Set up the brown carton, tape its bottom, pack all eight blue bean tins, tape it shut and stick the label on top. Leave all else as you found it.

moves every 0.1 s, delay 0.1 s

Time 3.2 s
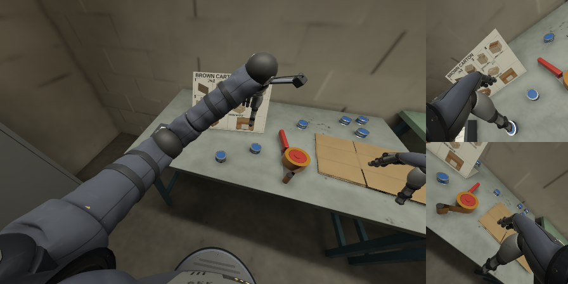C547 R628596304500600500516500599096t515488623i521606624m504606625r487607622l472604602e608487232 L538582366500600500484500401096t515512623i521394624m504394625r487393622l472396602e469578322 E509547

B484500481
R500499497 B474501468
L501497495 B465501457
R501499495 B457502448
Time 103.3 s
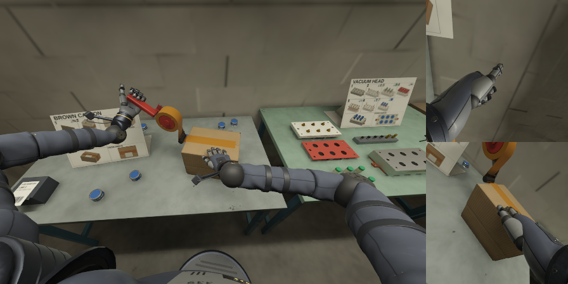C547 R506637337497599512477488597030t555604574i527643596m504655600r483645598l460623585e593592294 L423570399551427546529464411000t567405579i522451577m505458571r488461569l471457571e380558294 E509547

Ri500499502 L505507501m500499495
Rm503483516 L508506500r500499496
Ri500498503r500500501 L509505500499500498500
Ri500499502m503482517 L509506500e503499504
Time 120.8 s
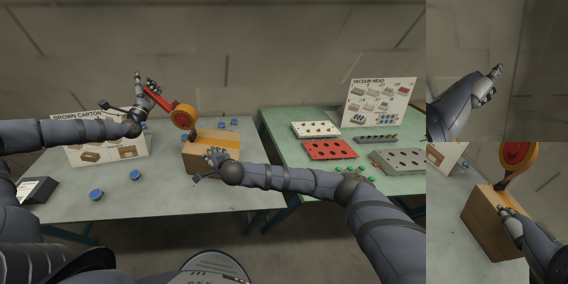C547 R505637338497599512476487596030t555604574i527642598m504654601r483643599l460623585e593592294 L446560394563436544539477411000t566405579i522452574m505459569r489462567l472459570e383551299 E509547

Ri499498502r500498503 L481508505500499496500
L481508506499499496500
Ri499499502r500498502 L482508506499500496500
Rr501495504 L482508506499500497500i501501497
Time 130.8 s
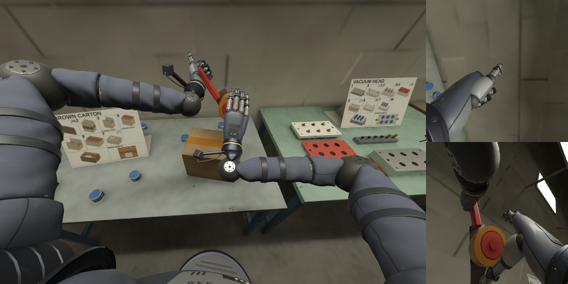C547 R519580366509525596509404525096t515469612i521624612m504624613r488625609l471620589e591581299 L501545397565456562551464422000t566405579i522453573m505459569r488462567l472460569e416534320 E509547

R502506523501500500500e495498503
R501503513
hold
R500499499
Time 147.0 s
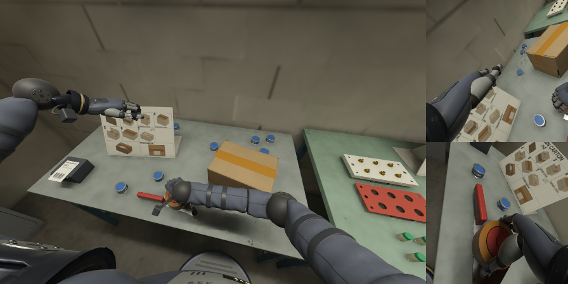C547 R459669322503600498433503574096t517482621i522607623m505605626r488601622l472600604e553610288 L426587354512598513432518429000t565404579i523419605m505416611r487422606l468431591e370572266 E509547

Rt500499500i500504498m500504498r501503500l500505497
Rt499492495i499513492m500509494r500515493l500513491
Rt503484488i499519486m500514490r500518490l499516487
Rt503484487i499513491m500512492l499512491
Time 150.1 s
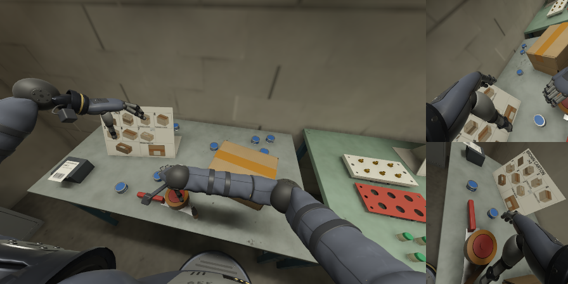C547 R459645322503600498433504574096t515469612i521623612m504624614r487625609l471620590e555602295 L426587354512598513432518429096t515512623i521394624m504394625r487393622l472395602e370572266 E509547

Rt501515508i500486509m500489508r500488509l500493507
Rt501514507i500487507m500488508r500486510l500492508
Rm500489505l500490508
Rr500493504l501491506
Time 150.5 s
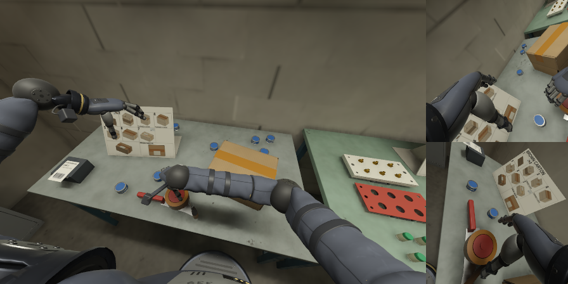C547 R459645322503600498433504574096t516483621i521609623m504613622r487614618l471613596e555602295 L426587354512598513432518429096t515512623i521394624m504394625r487393622l472395602e370572266 E509547

Rt499502501l501495504
Rl501497502
B500500494
B500500479
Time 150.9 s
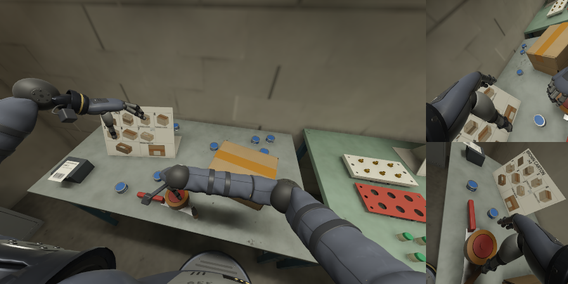C547 R459645322503600498433504574096t515488623i521606624m505606625r487607622l472605602e555602295 L426587354512598513432518429096t515512623i521394624m504394625r487393622l472395602e370572266 E509547

R501500500 B499500460
L503500501 B499500449
B499500449
L502499500 B499500459
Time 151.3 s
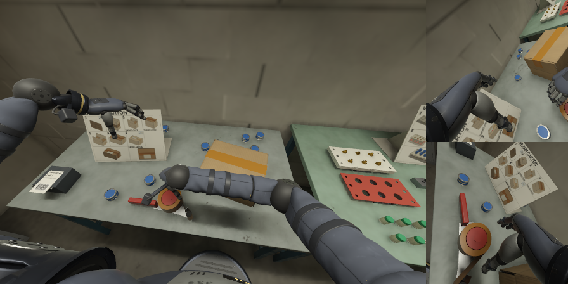C547 R460645322503600498433504574096t515488623i521606624m505606625r487607622l472604602e556602294 L426588354512598513432518429096t515512623i521394624m504394625r487393622l472395602e371572268 E509547

B499500478
hold
L497500498
L498500499
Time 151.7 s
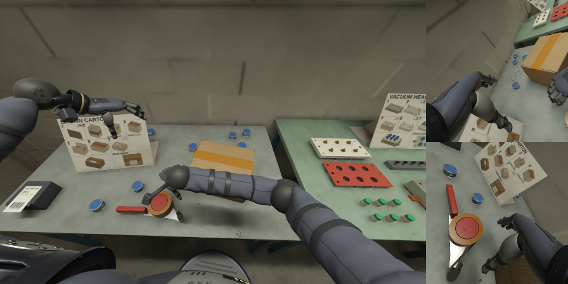C547 R459645322503600498433504574096t515488623i521606624m504606625r487607622l472604602e554603295 L426587354512598513432517429096t515512623i521394624m504394625r487393622l472395602e369572266 E509547

hold
hold
R503489500499501501500t500510501i500494501m500493500r500494500l500496502e503490507 L505503501496498496500t500494501i500505501m500507500r500506500l500504502
R504476500498502501500t500516501i500488501m500487500r500488500l500491505e506480514 L509507502493497492500t500488501i500512501m500513500r500512500l501509505
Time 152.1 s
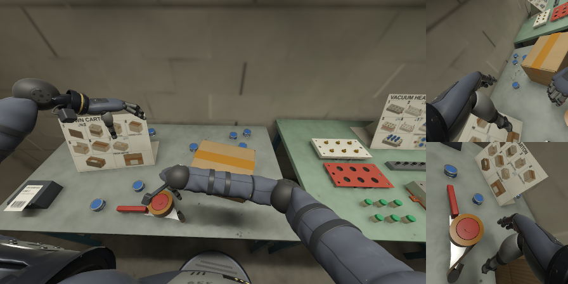C547 R459645322503600498433504574096t515488623i521606624m504606625r487607622l472604602e554603295 L426587354512598513432518429096t515512623i521394624m504394625r487393622l472395602e370572265 E509547

R507461502498502501500t500515501i500486501m499487501r500489500e509470520 L511509503491496491500t500487501i500513501m500513500
R511452503496503502500t500512500i500488500m499487500r500489500l500494503e512460523 L511510503491496491500t500487500i500512500m500513500r500511499l500506503
R516449503494505504500t500512500i500488500m500488500r500489500l501492503e517464518 L511509503492496490500t499488500i500511500m500512500r500511500l500508503
R520453503493508506500t500505500i500488500m500488500r500489500l500490502 L512509502492496490500t499488500i500511500m500512500r500511500l500509503
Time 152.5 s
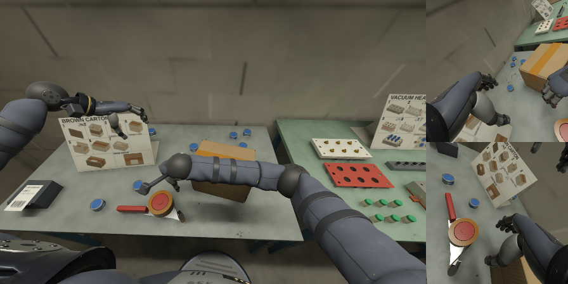C547 R463627322500600493436505577068t515507624i521589625m504589625r488592622l472595607e561587304 L431591354526597500439517423070t515496624i521411626m504411625r487408622l472405607e371574269 E509547

R527468504493509509500t500505500i500495500m500495500r500490500l500489501 L512509502491496491500t500494500i500502500m500501500l500509502
R532483506493510511500t500499500i499500500m500501500r500494500 L511509502491496491500t501481498i500508499m500504499r500506500l500508500
R535493506493510513500t500509500i500497500m500499500l500497500 L512509503491496490500t500499500i500501500m500501500
R536496506494511514500t500502500i500498500m500497500 L512509503491496490500t501486498i500510499m500507499
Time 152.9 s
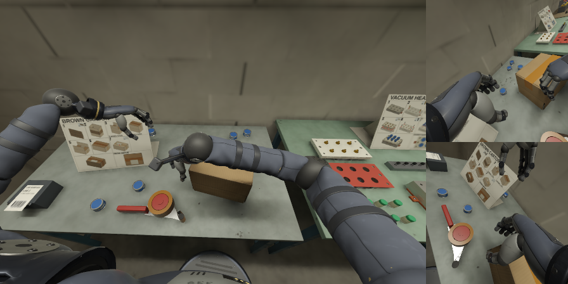C547 R474615324484597484447505585056t515512625i521582625m504583625r488581622l472582609e576589301 L436595355540591490446514417047t515481624i521420625m504418625r487418622l472417609e374579272 E509547

R536497505494511514500t500507500i500495500 L511509502492496491500t500506501i500500501m500502501
R535497504494510515500t500498500i500499500 L510509501492496491500i500499500
R534498504494510515500e541512472 L511510501491496491500
R534498505494511514500i500501500 L511510502491496491500
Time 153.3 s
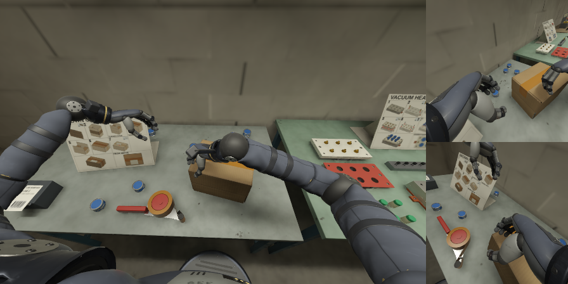C547 R487614326463591481459502591047t515517625i521578625m504579625r488580622l472582609e590595293 L441598356551584482452511413045t515482624i521422626m504421625r487420622l472418609e375583273 E509547

R535498505494511514500 L511510503492496491500
R535498505494510514500i500501500 L511510502492496490500
R534498504494510514500 L511510502491496490500
R534498504494511515500 L511510502491497491500
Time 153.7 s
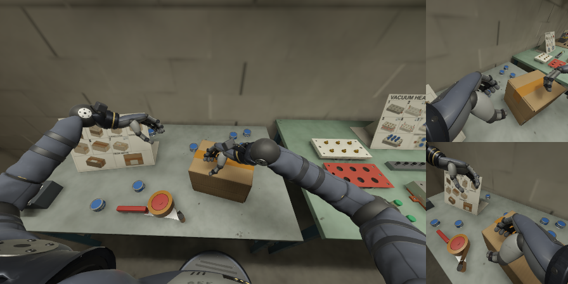C547 R501612328442579481473503596050t515514625i521579625m504579625r488580622l472582609e605599280 L446602356564573475458506409049t515485625i521420625m504421626r487420622l472418609e378589274 E509547

R534498504494511515500 L511510502491496491500
R534498504495511514500 L511510502491496491500
R534498504495511514500 L511511501492496491500
R534498504494510515500 L511510501492496490500
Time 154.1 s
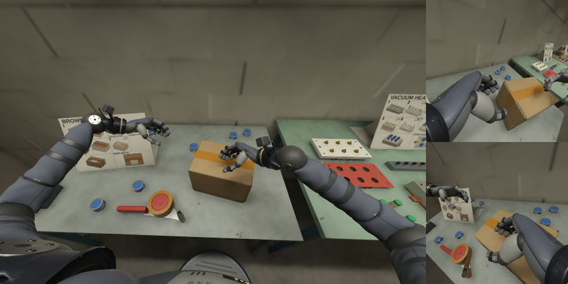C547 R515611330424563486488507599050t515514625i521579625m504579625r488580622l472582609e617600264 L451606357575559470464499407049t515485625i521420625m504421626r487420622l472418609e382594275 E509547

R533498504494510515500e520491470 L511510501491496490500
R533499504494511514500 L512510502491496491500
R534499504494511514500 L512511502491496491500
R533499503494511515500 L511511501491496491500
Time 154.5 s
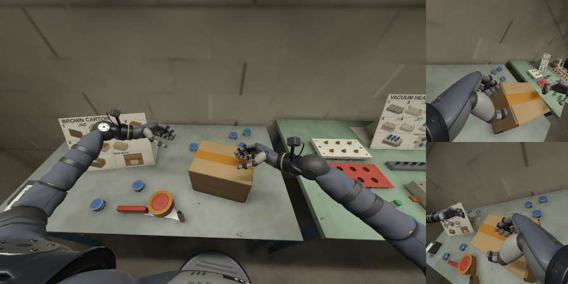C547 R529609332410544495502515599050t515514625i521579625m504579625r488580622l472582609e625597251 L457610358584544468469491405049t515485625i521420625m504421626r487420622l472418609e386600275 E509547

R533498503495511515500 L511511501491496491500
R533498503495510514500 L511510501492496491500
R532500504495510514500 L512510501492496490500
R531504504495511514500 L512511501491496490500
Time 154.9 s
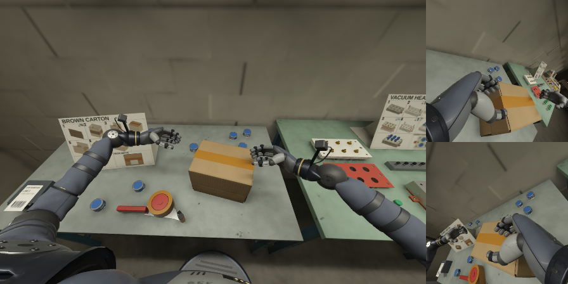C547 R543608334403524507513524596050t515514625i521579625m504579625r488580622l472582609e631593240 L462614358591528468472483405049t515485625i521420625m504421626r487420622l472418609e390605274 E509547

R528516503498510513500 L512511501491496491500
R524528502501509512500 L512511501491496491500
R518532501502507509500 L512510501491496491500
R512527500501505506500 L511510501492496491500
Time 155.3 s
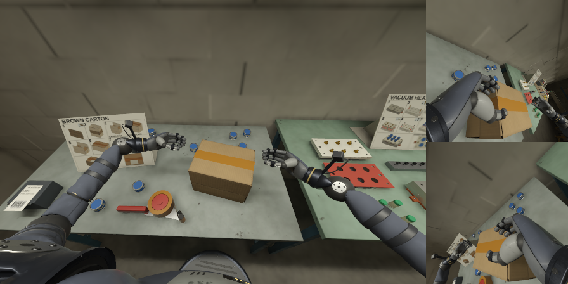C547 R555613336402505521522531593050t515514625i521579625m504579625r488580622l472582609e628598230 L467618359595510471475474407049t515485625i521420625m504421626r487420622l472418609e395611272 E509547

R505515500 L507506500
R501505500 L502502500499499498500
hold
hold
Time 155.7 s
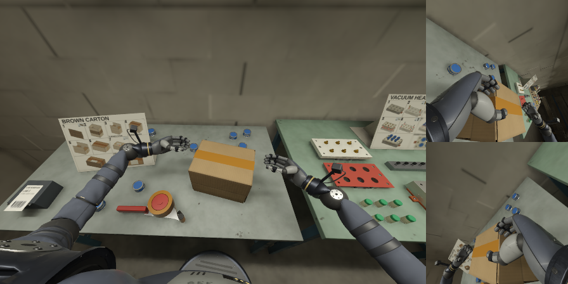C547 R559620336403500525524531592050t515514625i521579625m504579625r488580622l472582609e622607225 L470620359597500475476469408049t515485625i521420625m504421626r487420622l472418609e398614271 E509547

hold
hold
L500500501
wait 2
R500500500
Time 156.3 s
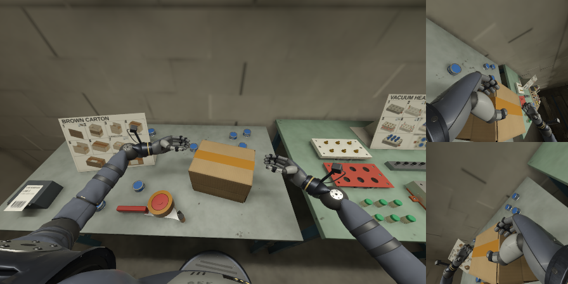C547 R559620336403500525524531592050t515514625i521579625m504579625r488580622l472582609e622607225 L470620360597500475476470408049t515485625i521420625m504421626r487420622l472418609e398614271 E509547

hold
R500502500 L500501500
R498510501501501500500 L502510499
R495520501502501500500 L504520499501500500500
R492531502502500499500 L507532499502501499500
R490538503502500499500 L509539499503501499500e519513501
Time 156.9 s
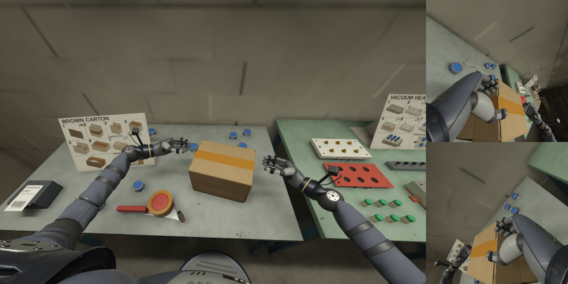C547 R558625337403500526525530592050t515514625i521579625m504579625r488580622l472582609e618611224 L471625359597500475476470408049t515485625i521420625m504421626r487420622l472418609e400616271 E509547

R489537503502501499500 L511537499
R489530503502501500500 L510529499502500500500
R490521502 L510520497
R490513502501500499500 L510512497
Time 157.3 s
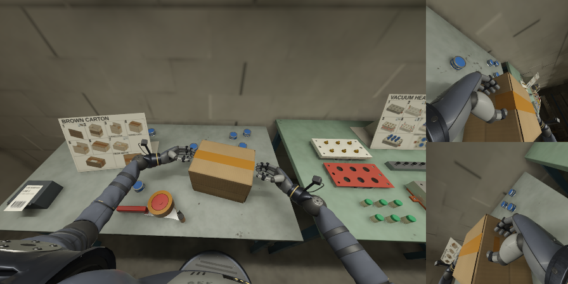C547 R553641338404499526525526593050t515514625i521579625m504579625r488580622l472582609e603623224 L476641359596500474474474407049t515485625i521420625m504421626r487420622l472418609e409622271 E509547

R490507502 L510507497
R491504503 L509504498
R494502502 L506503498
Rt499501500 Lm500499500
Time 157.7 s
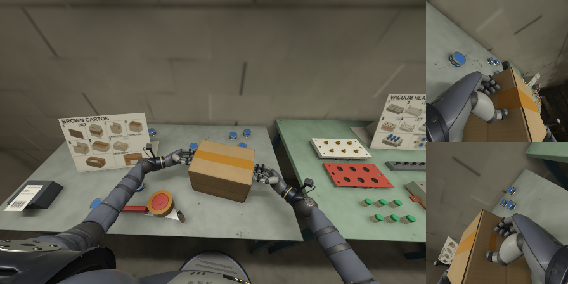C547 R550643339404500527526525593051t516513625i521579625m504579625r488580622l472582609e601624226 L479643358597500474475474407050t516486625i521420625m504422625r487420622l472418609e411623271 E509547

Rm500501500
Rt498502500 Lt498500500
R494499500498500501500 L506500498499500500500i500501500m499498500
R494494500492500502500 L506494498492500502500
R494487501485499504500t498502500i500501500e542471515 L506488497485500504500t497500499
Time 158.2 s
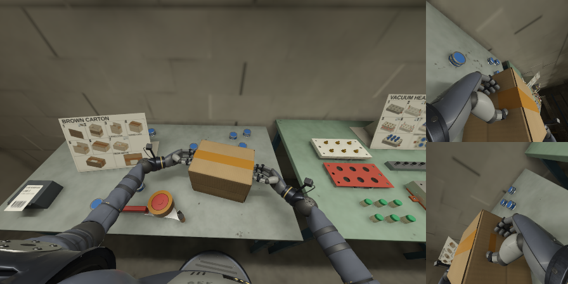C547 R550643339404500527526526593051t516513624i521579625m504579625r488580622l472582609e601624226 L479643358597500474475474407050t516486625i521420625m504421625r487420622l472418609e411623272 E509547

R494484501482499505500 L506485497482500505500t499500500
R494486499481500505500 L507486496482500505500m500499501
R494488499481500505500t501502500 L507488496482501505500t501500501
R495490499481500505500t502501500m500499501 L507490496481501505500
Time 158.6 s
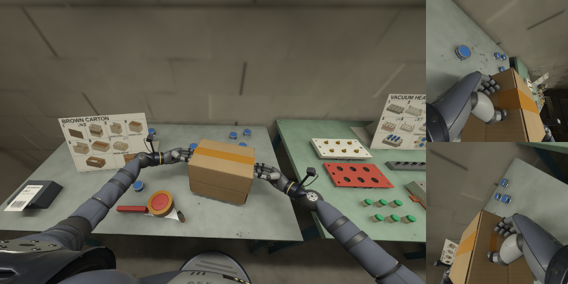C547 R550638339404500526523549584051t513514624i521580625m504580625r488580622l472582609e619610233 L478638358597500475478451416050t513486624i521420625m504420625r487420622l472418609e402617274 E509547

R495493499481500505500 L507493496481500505500
R495496500481500505500t503501500 L507496496481500505500t502500500
R495498500481499505500i500499500 L507498496481501505500
R495500500481499505500 L507500497481500505500m501499501
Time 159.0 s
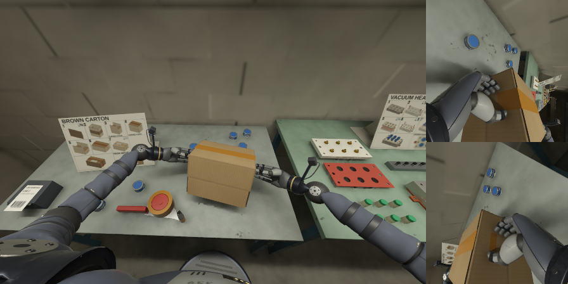C547 R550636339404500527519572567051t514515624i521580625m504580625r488580622l472582609e628596241 L478636358597500475482428433050t514486624i521421625m504421625r487420622l472418609e397610279 E509547

R495502500481500506500 L507502497481500505500t501500500
R495504500481500506500 L506504496481501505500
R494506500481499505500 L506506497481501505500
R495507500481499505500t502501501 L506508497481500504500
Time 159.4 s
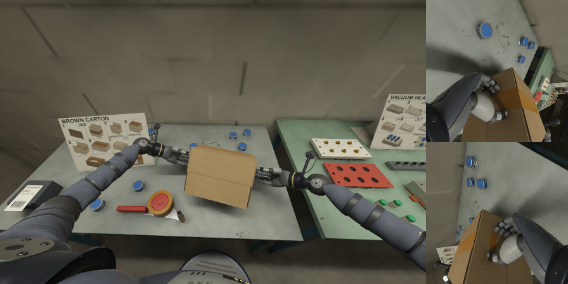C547 R550637339404500526513588545051t515514624i521580625m504580625r488580622l472582609e629594246 L479637358597500475488411455050t515486624i521421625m504421625r487420622l472418609e397606284 E509547

R495509500481500506500m500499500 L506510497481500504500i499500500
R494511501481500506500 L506512497481500505500
R494513501481499505500e493503517 L506513497481501505500
R494515500481499505500e492503517 L506515497482501504500
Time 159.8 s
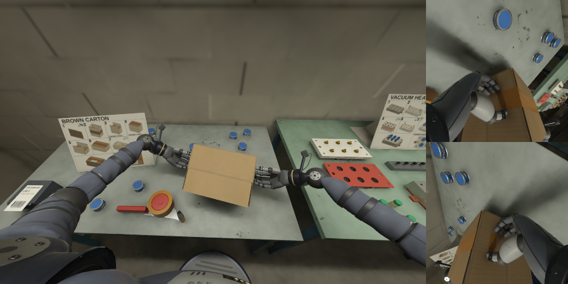C547 R550641339403500526505598519050t515514625i521579625m504579625r488580622l472582609e627594250 L479641357597500475495402481050t516485624i521421625m504420625r487420622l472418609e400605290 E509547

R494517500481500505500 L506517498482500504500i501500500
R494518500481500505500 L506518498481500505500
R495521500481499505500t500501500 L506521497481500505500t499500500
R495523501482499505500 L506522498483500504500m499500500
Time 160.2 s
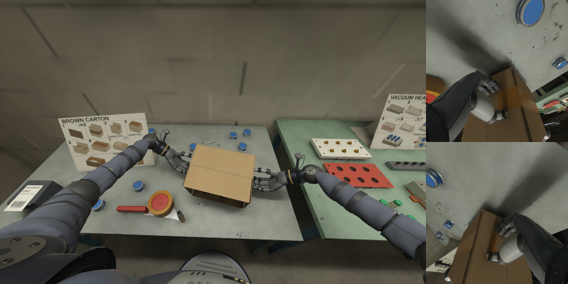C547 R550649339403501526498600492050t516514625i521579625m504579625r488580622l472582609e624597256 L479649357597500475502400509050t516485624i521421625m504420625r487420622l472418609e406605296 E509547

R494515501489500503500m500500501 L506515498489501502500t498501500
R494504500496500501500 Lt498501501m499500501
L506499498
Rt500501499 L506498498500500500500m500500501
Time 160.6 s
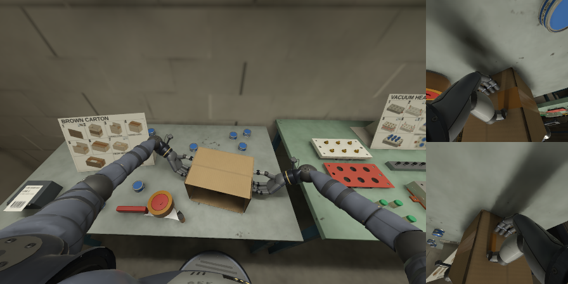C547 R550656338403501526494597475050t515514625i521579625m504579625r488580622l472582609e619600260 L479656356597500475506403525050t515485624i521421625m504420625r487420622l472418609e413605300 E509547

hold
hold
hold
R500496496t500497500i500503500m500503500r500502500l500503500 L498497496t499503499i500497500m501496500r500497500l500497500
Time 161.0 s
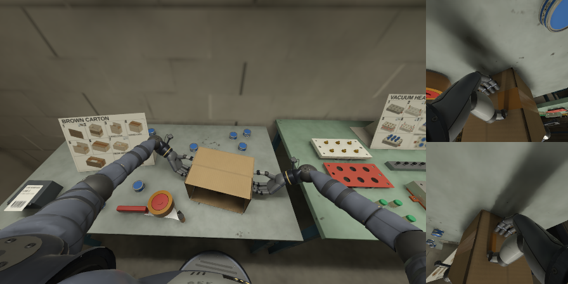C547 R551656338403501525494597475050t515514624i521579625m504580625r488580622l472582609e620600260 L479656357597500475506403525050t515486625i521421625m504421625r487420622l472418609e413605300 E509547

R505494491503500500500t500504500i500496500m500496500r500496500l500496500 L491494494503500499500t500496499i500504500m500504500r500504500l500505500
R506496492518500496500t500508500m500497500r500494500l500494500 L490496496519500495500t501491499m500503500r500506500e476500481
R504498496536500491500t502525495i500487498m500492498 L495498499536500491500t502474495i499513498m500508498e472506470
R501499498544500489500t500501501i500497500m500497500 L499500499544500489500t500498500i500502500m500503500e476512464
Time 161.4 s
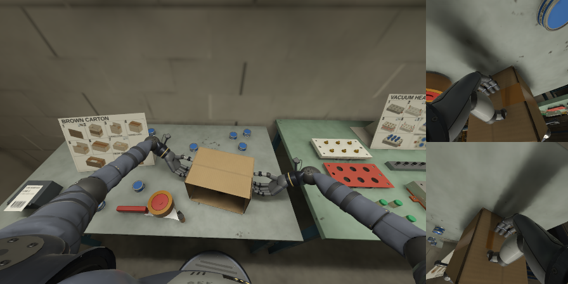C547 R552654336403500525497599486045t515517624i521577625m504578626r488578622l472579609e622599256 L476654355597500475503401514045t515483624i521423625m504423625r487422622l472421609e408605296 E509547

R500499499545500489500t500507499i500495499m500496499 L499499499545500488500t500493499i500505500m500504500
R500499500544500489500t499489502i500504501m500500501 L499499500544500488500t499511502i500496501m500499501
R500500501542501490500 L499500501542499489500
R500500501540501490500 L500501501540499490500t500507501
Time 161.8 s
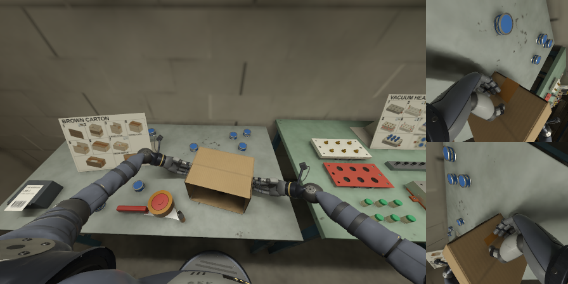C547 R552654336403500524512586549031t516526623i521571625m504573625r488575622l472577609e623603242 L476654355597500474487414451031t515474623i521429625m504427625r487425622l472423609e401612282 E509547

R501501500539501490500 L500501500539499490500
R501501500539501490500 L500500499538499490500
R501501499539501491500 L500500499539500490500
R500501499536501492500e432535489 L500501499536500490500
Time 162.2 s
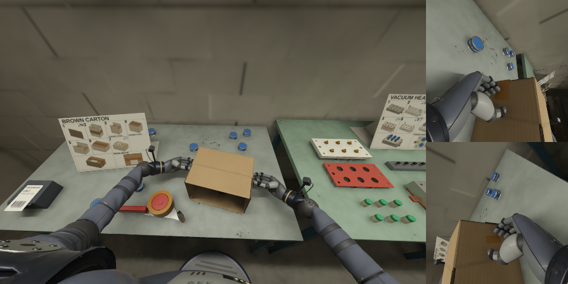C547 R552654336403500524522542588040t515519624i521574625m504574625r488575622l472577609e605621228 L476654356597500475477458412040t515480624i521426625m504425625r487425622l472423609e409622271 E509547

R496503499522501495500 L504502498522500494500
R492504499 L507503496
R491503499 L508503494
R491502498500500500500 L508502494
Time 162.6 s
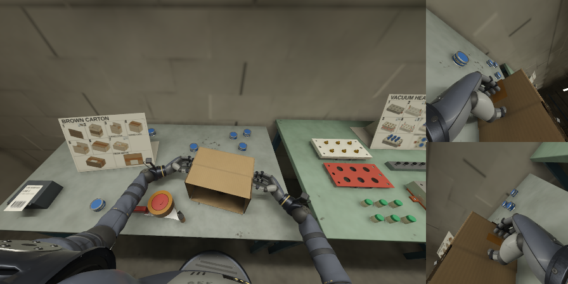C547 R551655336403500525525509596040t515519624i521574625m504574625r488575622l472577609e587631225 L477655354597500475475492404040t515480624i521426625m504425625r487425622l472423609e419627269 E509547

hold
L505501498
R494501500
Rt499500501
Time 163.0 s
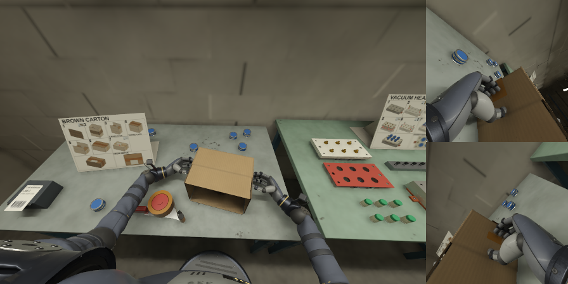C547 R550655336403500526526508596040t516519624i521574625m504574625r488575622l472577609e586631224 L478655354597500475475491404040t515481624i521426625m504426625r487425622l472423609e419627269 E509547

R494499500498499500500 L505500498498500500500
R494495500491499502500 L505495498491500502500
R494490501485499504500m499500500 L505490498485500504500
R494488501482500505500t500499500 L506488498482500505500e475489498
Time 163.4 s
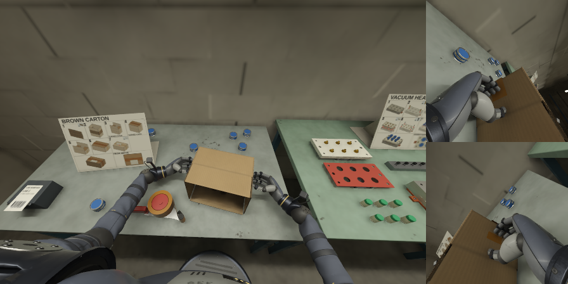C547 R550654335403500525525517595040t515520625i521574625m504574625r488575622l472577609e589630224 L478654354597500475475483405040t514481624i521426625m504425625r487425622l472423609e417627268 E509547

R495488500481500505500 L506489498481500505500e475487502
R494490501481499505500m500501500 L506491498481500505500t501500501m500501500e478486505
R494491502481499505500 L506493499481500505500e480486507
R494494501481500505500 L506495499481500505500e483485510
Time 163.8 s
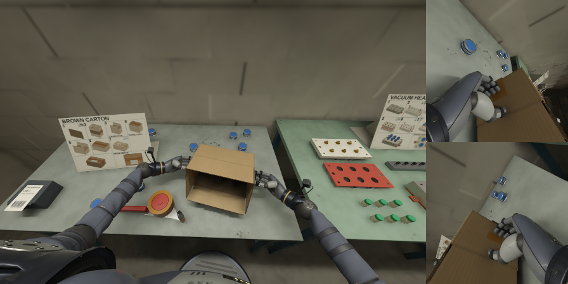C547 R550650336403500525522544587040t514520624i521575625m504574625r488575622l472577609e605622226 L478650354597500475478456413040t514481624i521426625m504426625r487425622l472423609e407622269 E509547

R494496500481500505500i500499500 L506497498481500505500e486486511
R495498501481499505500t501498500 L507498498481500505500e489486512
R495500501481499505500t501498501 L507500498481499505500e491487513
R495501501481499505500t501497501 L507502499481499505500i501499501m500499500e493488514
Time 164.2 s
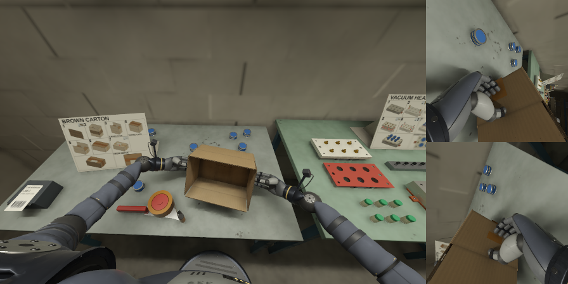C547 R550649337403500525518567572040t514520624i521575625m504575625r488575622l472577609e618611234 L478649354597500475481433428040t514481625i521426625m504426625r487425622l472423609e401616274 E509547

R495502501481499505500m501500501 L506503499481500505500t501500500
R494503502481500504500 L506504499481500505500
R494505502481499504500i500499501 L506505499481500505500t501500500
R495506502481499505500t501498500 L507507499481501506500t501501500
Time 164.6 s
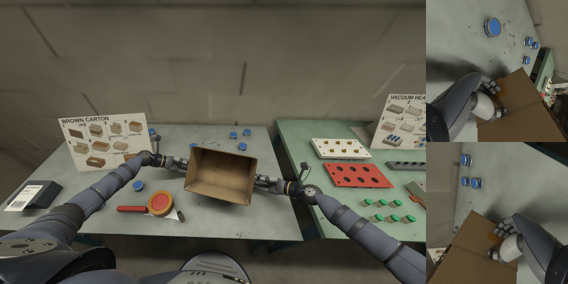C547 R550650337403500525513585551040t515519625i521574625m504574625r488575622l472577609e622605241 L478650355597499476487415450040t515480624i522425626m504425625r487425622l472423609e399611280 E509547

R495507502481499505500 L507508499481501506500i499500499
R495508502481499505500 L507510499481500505500
R494509503481499505500 L506511499481500505500i499500500
R494510503481499505500 L506512500481501505500
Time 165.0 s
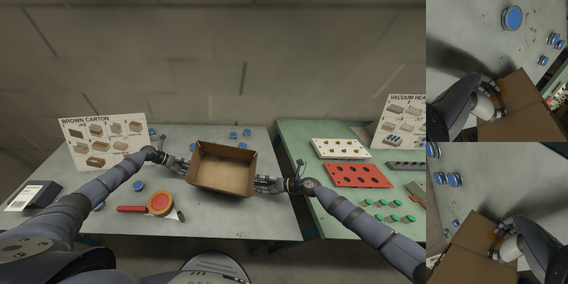C547 R551655338403501525507597525041t516519625i521574626m504574626r488575622l472577609e622603247 L479654355597500477494403475041t515481624i521426625m504426625r487425622l472423609e401609286 E509547

R494511503481499505500i500499499 L506513500481501505500
R495515503481499506500m499501500 L507516500481501505500
R495515503483499505500t499499500 L507516500483501504500
R494509502490500503500 L507510499489501503500
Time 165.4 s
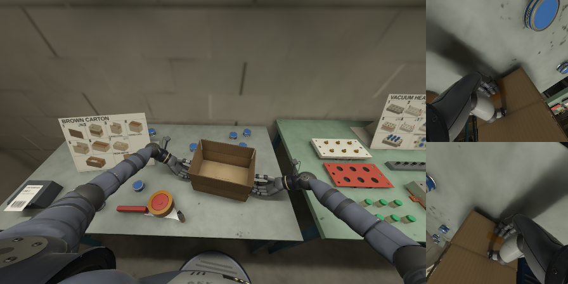C547 R551661339403501524499600495041t516518624i521574625m504574625r488575622l472577609e617605256 L479661356597500477501400505040t516481624i521426625m504425625r487425622l472423609e410608295 E509547

R494502501 L506503498
Lt499500500
hold
Rt499500500 L506499498500500500500
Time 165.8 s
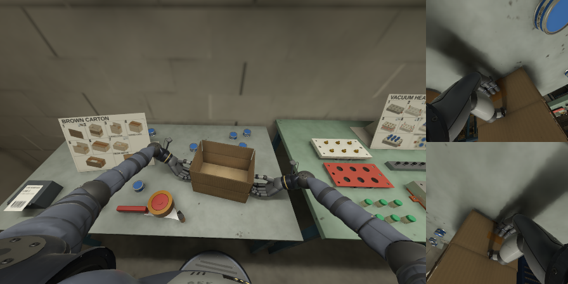C547 R551662339403501525498600492041t515519624i521574625m504574625r488575622l472577609e616606257 L479662356597500477502400509040t515481624i521426626m504425625r487425622l472423609e411608297 E509547

R498498500t499494500i500505500m500507501r500505500l500505500 L502498500t500506500i500494500m500495500r500495500l500495500
R506495497t499493500i499506500m500508501 L494495501t500507500
R512485495503499500500t500494500i499506500m501508500 L488486502503501499500t500507500i501493499
R513470495507500498500t501499500i500502500m501502500 L486470502508500499500t500502500i500498500m500499500
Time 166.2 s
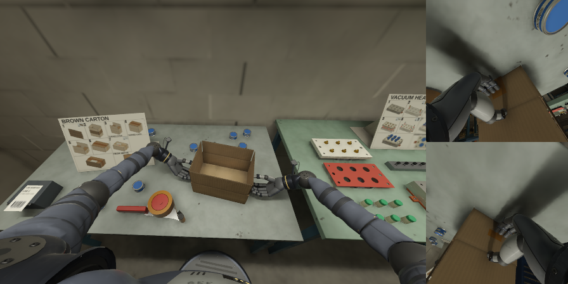C547 R553661338403500524498600492052t514514624i521579625m504581626r488579622l472581609e617605256 L477661356597500477501400508050t515486624i521420625m504421625r487421622l472419609e411608296 E509547

R510457497510500497500t501501500m500498499e523478485 L490458501511500498500t500499500i500501500
R507452498512500497500i501499500m500497500e522476486 L493452501512500497500
R505451499513500497500t500501500e519477486 L495452501512500497500
R505452499513500497500e517478486 L495452502512500497500
